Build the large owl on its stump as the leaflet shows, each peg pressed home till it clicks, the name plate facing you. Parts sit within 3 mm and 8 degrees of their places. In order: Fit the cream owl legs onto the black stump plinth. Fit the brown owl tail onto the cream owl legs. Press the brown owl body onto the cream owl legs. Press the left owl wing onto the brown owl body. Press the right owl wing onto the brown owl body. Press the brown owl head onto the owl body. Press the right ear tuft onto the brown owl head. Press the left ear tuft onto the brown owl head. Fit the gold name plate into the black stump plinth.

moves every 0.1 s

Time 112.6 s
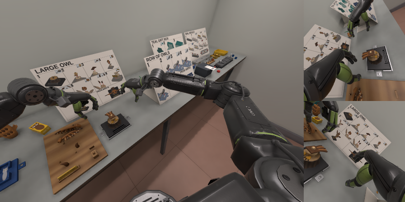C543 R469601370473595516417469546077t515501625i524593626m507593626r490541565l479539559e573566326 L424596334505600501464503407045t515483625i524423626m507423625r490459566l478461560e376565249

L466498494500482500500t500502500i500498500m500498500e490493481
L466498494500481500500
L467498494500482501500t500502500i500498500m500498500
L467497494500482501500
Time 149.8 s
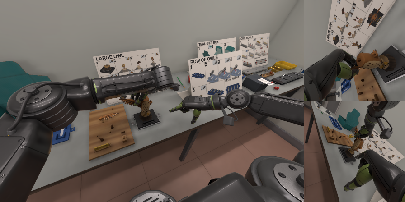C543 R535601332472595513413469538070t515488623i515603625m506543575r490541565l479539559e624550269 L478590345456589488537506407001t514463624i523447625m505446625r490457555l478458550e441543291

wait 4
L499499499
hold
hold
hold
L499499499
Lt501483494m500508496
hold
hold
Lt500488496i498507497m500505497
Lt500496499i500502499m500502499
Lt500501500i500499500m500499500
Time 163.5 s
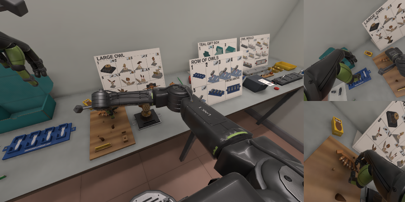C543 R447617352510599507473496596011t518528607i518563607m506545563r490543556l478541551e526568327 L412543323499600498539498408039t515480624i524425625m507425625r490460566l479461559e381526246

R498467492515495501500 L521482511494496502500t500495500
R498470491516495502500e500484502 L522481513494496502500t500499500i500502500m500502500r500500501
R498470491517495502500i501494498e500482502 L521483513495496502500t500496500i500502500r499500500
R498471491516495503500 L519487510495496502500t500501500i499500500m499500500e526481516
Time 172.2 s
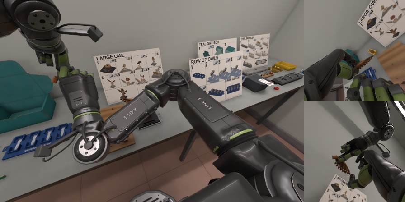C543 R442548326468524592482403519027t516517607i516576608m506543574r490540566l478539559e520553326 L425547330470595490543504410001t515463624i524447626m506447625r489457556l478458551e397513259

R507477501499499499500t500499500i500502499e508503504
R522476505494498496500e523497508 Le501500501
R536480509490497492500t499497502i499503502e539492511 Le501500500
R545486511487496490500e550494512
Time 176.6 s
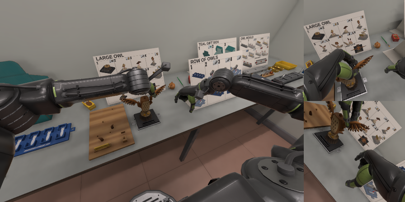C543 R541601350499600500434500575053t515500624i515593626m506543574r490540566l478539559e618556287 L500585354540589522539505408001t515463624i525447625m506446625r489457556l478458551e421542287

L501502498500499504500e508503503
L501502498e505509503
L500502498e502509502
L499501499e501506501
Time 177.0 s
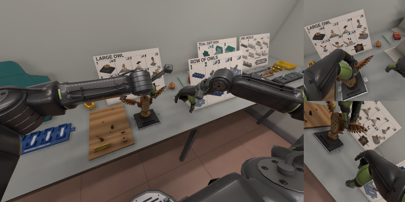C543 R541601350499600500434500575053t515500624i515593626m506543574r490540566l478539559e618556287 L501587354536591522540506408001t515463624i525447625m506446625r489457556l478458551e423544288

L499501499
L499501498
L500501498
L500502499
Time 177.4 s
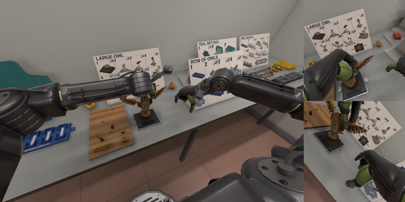C543 R541601350499600500434500575053t515500624i515593626m506543574r490540566l478539559e618556287 L501588354536591522540506408001t515463624i525447625m506446625r489457556l478458551e423545288

L500502499
L499501499
L499501498
L499502498
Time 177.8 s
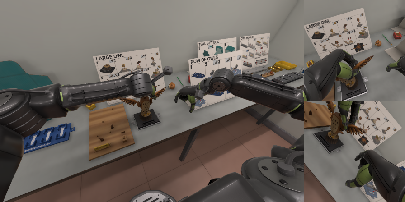C543 R541601350499600500434500575053t515500624i515593626m506543574r490540566l478539559e618556287 L501589354536591522540506408001t515463624i525447625m506446625r489457556l478458551e423546288

L499502499i496512495m500508496
L499502499
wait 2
Rm500500501
Rt500497500i502504500m499501512
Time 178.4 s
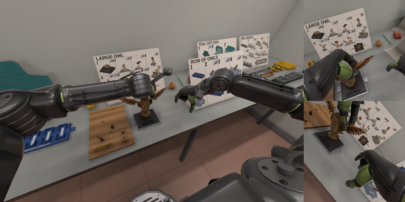C543 R541601350499600500434500575053t515500624i515593626m506543574r490540566l478539559e618556287 L501589354536591522540506408001t516463624i523447625m506446625r489457556l478458551e423546288

Rt500493500i506508500m498510532
Rt500489499i506508500m499538547
Rt500491499i507507499m501559537
Ri504505499m502544518
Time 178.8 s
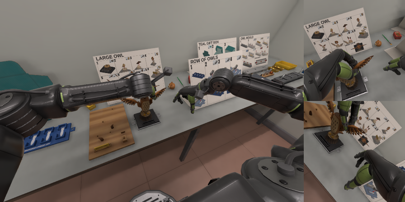C543 R541601350499600500434500575085t515490624i522603625m505578623r490540566l478539559e618556287 L501589354536590522540506408001t516463624i523447625m506446625r489457556l478458551e423546288

Rm502526501
Rm500511499
hold
hold
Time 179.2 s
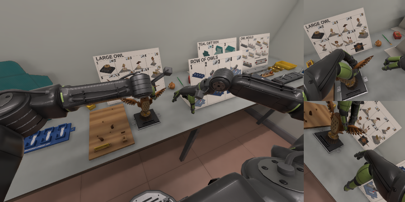C543 R541601350499600500434500575096t515488623i524606624m506605625r490540566l478539559e618556287 L501589354536590522540506408001t516463624i523447625m506446625r489457556l478458551e423546288

Rm500501500
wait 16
Lt503481493i498511496
hold
hold
L500499499500500500500
hold
hold
hold
Lt502486495i497508497m499506497
Lt500496499i499502499m500502499
Lt500501500i500499500m500499500
Lt500503500i501497500m500497500
Lt500505500i500494500m500494500r500500501
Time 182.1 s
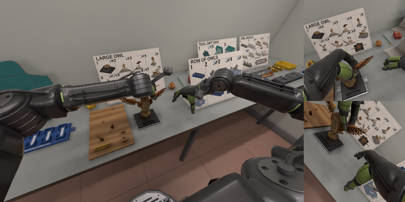C543 R541601350499600500434500575096t515488623i524606624m506606625r490540566l478539559e618556287 L501589354536591522540506408005t515465624i525446626m506445625r489457556l478458551e423546288

Lt500507500i500488500m500491500r500501502l500500503
Lt500504500i499492500m500493500r500502506l501502505
Lt500501500i499496500m500497500r500501504l501502506
Lt500499500r501503504
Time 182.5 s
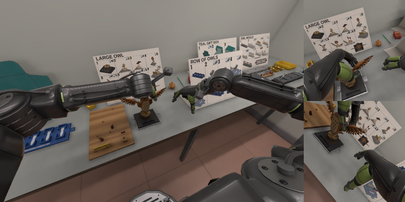C543 R541601350499600500434500576096t515488623i524606624m506606625r490540566l478539559e618556287 L501589354536591522540506408019t515471624i524436626m506437625r490459561l478460556e423546288

Li500501500r501502503
R499496499 L499496499r500501503l500500502
R499487499 L498488498r500500502
R500476500i500499500 L495478496500499501500t500501500i500499499m500498500r500500502
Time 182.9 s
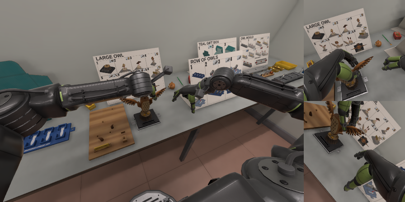C543 R541599350499600500434500576096t515488623i524606624m506606625r490540566l478539559e618556287 L500587354536591522540506408018t515470624i524437626m506437625r490461564l478460559e423545288

R499465505500502500500 L484471491498499503500r500499502l500501501
R499458511500506500500t500501500i500499500m500498500 L471470487497499506500t500503500i500496500m500496500
R499457522500511500500 L461474482496499508500t500503500e479476487
R498461530500515499500t500502501i500498501m500497500 L456481479494498509500t500505500i500495500m500496500l501500500e475478484
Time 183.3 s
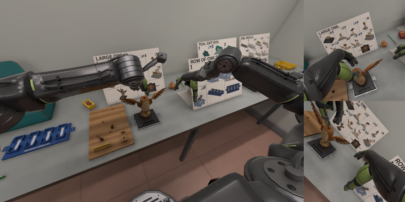C543 R541582356499600500442499581096t515489623i524605624m506605625r490540566l478539559e614558294 L489575348528594519541506409024t515472624i524434625m506434625r490460566l478461560e415537284

R498467535500517499500 L453486478493498509500i500497500e474484483
R499473538500518500500t500503501i500497501m500497500 L452489477493498509500t500505500i500495500m500495500e473487481
R499478538500518500500 L452493477494498509500i500497500e474489480
R499479538500519499500t500503500m500499500 L453497477494499510500t500505500i500495500m500495500
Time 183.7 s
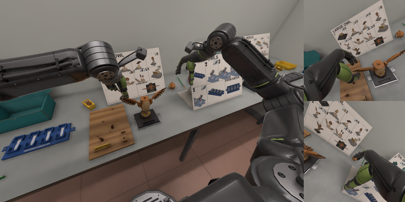C543 R542570372498600499466500594095t515492624i524602625m506602625r490540566l478539559e602560309 L468571339515598511543503410034t515477624i524429625m506429625r490460566l479461560e403531275

R499479538501519499500t500507502i500497501m500497501r500500499 L453504477493499510500i500497500
R498479539501519499500t500502500i500498500m500499500r500500501 L456512479493498509500t500503500i500497500m500497500
R498480539501518499500t500504501i500498500m500497500r500500499 L468522485495499506500
R498480539501518498500t500501499i500497499m500497500r500500501 L480529490497499504500
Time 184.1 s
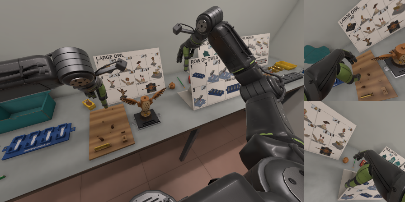C543 R541561390498600499493501600088t515496625i524599626m506600625r490540566l478539559e587556321 L450577330502600502544501410041t515481624i524425625m506425625r490460566l479461560e393532268

R498479539501519498500t500501500i500499500m500498500r501500500 L490526495
R498480539502519499500t500505500i500498500m500496500r500500498l501500498 L497520498e498507501
R498484539502519499500t500501500m500499500r500500501l501500500 L500514498
R499492538502518499500t500504500i500496500m500497500r500500499l500500499 L500509498
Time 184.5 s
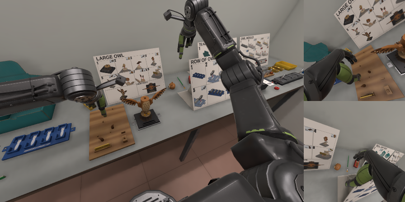C543 R541554407498600499522502598081t515500625i524596626m506596625r490540565l479539558e569546328 L447587329500600501545501411042t515481624i524425625m506425625r490460566l479461560e391536267

R499506535502517499500t500499500i501500500m500499500r500500501l500500501 L500504499
R499519531502515499500i500499500m500498500l500500501
R500532523501511499500t500501500m500498500
R500545514501507499500t500507500i499496500m500496500r500500498l500500499
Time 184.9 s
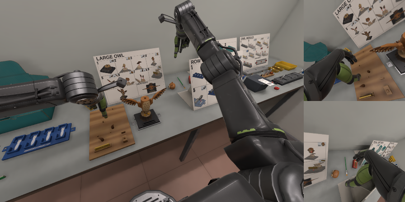C543 R541562420499600499542502591079t515500625i524595626m506594625r490540566l479539559e552541330 L447588329501600501545501411042t515481624i524425625m506425625r490460566l479461560e392537268

R501552507t500509500i500496500m500496500r500500497l501500497
R501553502t500497500i500501500m501500500r500500501l500500501e516534502
R501553499t500495499i500501500l500500502
R500551498r500500502l500500502 L499499498
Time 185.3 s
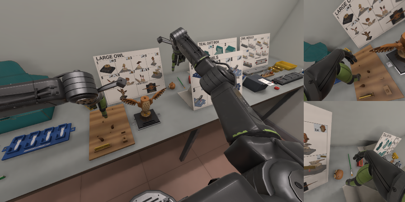C543 R541585422500600500545500590076t515502625i524593626m507592625r490540566l479539559e557555330 L447588329500600501545501411042t515481624i524425625m506425625r490460566l479461560e391537268

R499545498m500501500
R499538498
R499530498
R500521498
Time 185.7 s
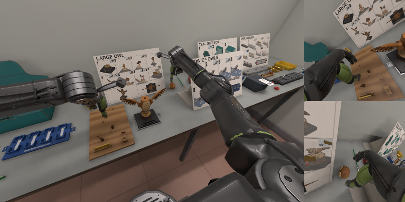C543 R541603422500600500545500590077t515501624i523593626m507593625r490540566l479539560e560565329 L447588329501600501545501411042t515481624i524425625m506425625r490460566l479461560e391537267

R500514499
R500509499
R499504498
hold
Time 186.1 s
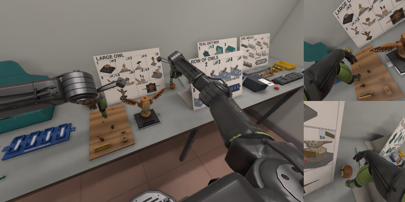C543 R541609422500600500544500590077t515501624i523593626m507593625r490540566l479539560e560568329 L447588329500600501545501411042t515481624i524425625m506425625r490460566l479461560e391537267

hold
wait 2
R500509499
R500518499500501499500
R500521498
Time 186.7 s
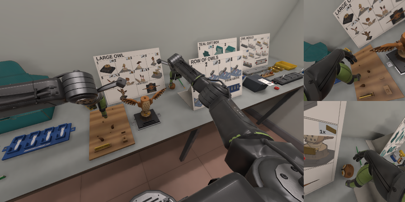C543 R541613422500600500545500589077t515501624i523593626m507593625r490540566l479539560e559569329 L447588329500600501545501411042t515481624i524425625m506425625r490460566l479461560e391537268

R499519498
R499514499
R499509499
R500504498
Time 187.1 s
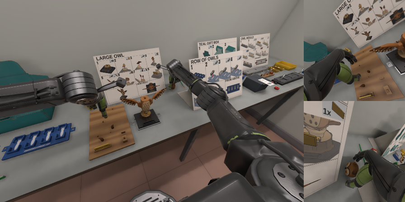C543 R541620422501600500545500589077t515501624i523593626m507593625r490540566l479539560e558572328 L447588329500600501545501411042t515481624i524425625m506425625r490460566l479461560e391537267

hold
hold
Rt500506500i500497500m500495500
hold
Rt500506500i500496500m500495500
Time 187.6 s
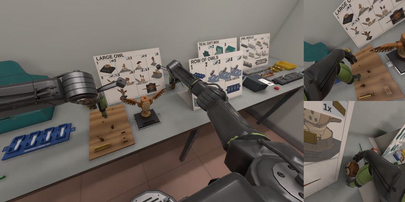C543 R541620422501600500545500589072t515503624i523591626m507590625r490540566l479539560e558573328 L447588329500600501545501411042t515481624i524425625m506425625r490460566l479461560e391537268

Rt500506500i500496500m500495500
Rt500505500m500495500
Rt500505500i500496500m500495500
Rt500505500i500496500m500495500
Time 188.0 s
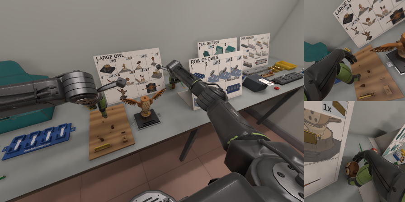C543 R541620422501600500545500589059t515511624i523586626m507583625r490540566l479539560e558573328 L447588329500600501545501411042t515481624i524425625m506425625r490460566l479461560e391537267

Rt500504500i500496500m500495500
Rt500504500i500496500m500495500
Rt500499500i500496500m500498500
Ri500496500m499500500
Ri500495500
Ri500495500
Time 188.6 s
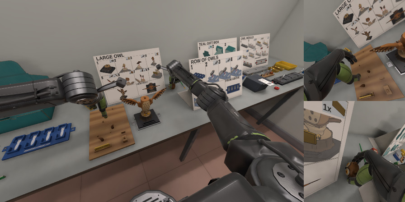C543 R541620422501600500545500589052t515512624i523579626m506580626r490540566l479539560e558573328 L447588329500600501545501411042t515481624i524425625m506425625r490460566l479461560e391537267

Ri500495500m501500500
Rt500505500i500498499m501498499
Rt501513499i500496499m500494499r500501498l500500498
Rt501520498i500493499m500491498r500500497l501500497
Rt501519497i499491499r500500497
Rt501519497i499489498m500490498r500500497l501501497
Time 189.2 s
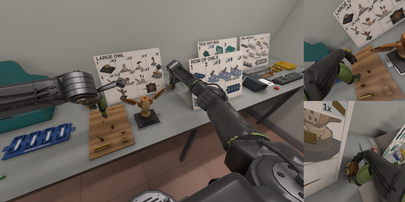C543 R541620422501600500545500589048t515515624i524577625m506578625r490540564l479539557e558573328 L447588329500600501545501411042t515481624i524425625m506425625r490460566l479461560e391537267

Rr500500497
R500497499i499488498r500500497l500500498
R500489499t501519497r500500497l500500498
R499477498500499500500e503488502
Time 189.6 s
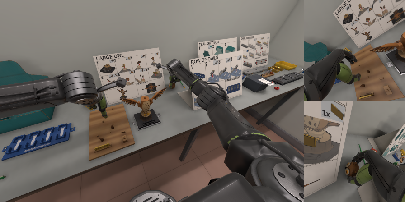C543 R541618422500600500545500589047t515515624i524576625m506578625r491540559l479540554e558572328 L447588329500600501545501411042t515481624i524425625m506425625r490460566l479461560e391537267

R497465494500496500500i499489499r500501497l500501498
R494458489500493500500
R490460484500489500500
R487467479500484500500i498489498r499501499l500501499
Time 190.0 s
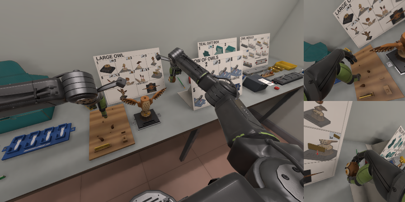C543 R538601418501600501532499595047t515515624i524576626m506578625r491541557l479541552e565567328 L447588329501600501545501411042t515481624i524425625m506425625r490460566l479461560e391537267

R485476477499482500500
R485483477499482501500
R484486477500482501500t502520497r500501499
R484487477500482501500
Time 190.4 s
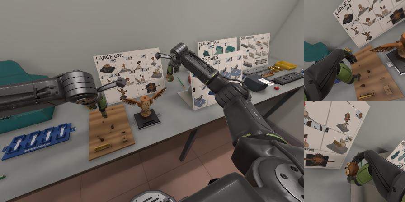C543 R531594408500600501505499600047t515515624i524576626m506577625r490542556l478542551e574567326 L447588329501600501545501411042t515481624i524425625m506425625r490460566l479461560e391537267

R484488477499482501500
R485487477500481500500e512496496
R485487477500481500500
R486487477499482500500
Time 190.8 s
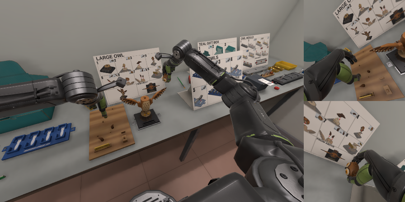C543 R524589399500600500476500597047t515515624i524576626m506577625r490542556l478542551e580566324 L447588329501600501545501411042t515481624i524425625m506425625r490460566l479461560e391537268

R486487476499482500500
R486487477500482500500
R486487477500482501500
R486486476500482501500
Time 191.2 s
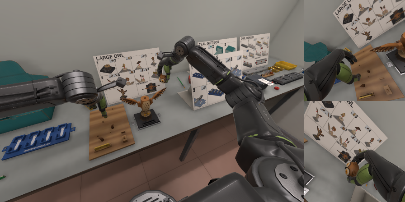C543 R518584389499600500451499587047t515515624i524576626m506577625r490542556l478542551e582565322 L447588329501600501545501411042t515481624i524425625m506425625r490460566l479461560e391537268

R486486476500482500500
R486486477499482500500
R485487477499481500500
R485487476500481500500
